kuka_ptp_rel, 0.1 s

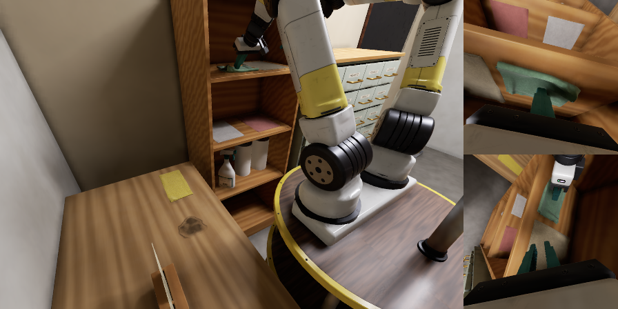R joints -119 -16 -114 87 2 53 51, 664 -190 1273, 54 39 -75, 61 43 67, 20. L joints 4 23 33 88 -52 45 49, 741 26 1203, 67 0 -75, -1 100 0, 0. Camera -147 581 1363, 73 -44 -53, -51 -86 1

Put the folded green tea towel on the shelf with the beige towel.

L: PTP_REL {A1 0.02, A2 -0.15, A3 -0.04, A4 0.32, A5 -0.04, A6 -0.16, A7 0.17}
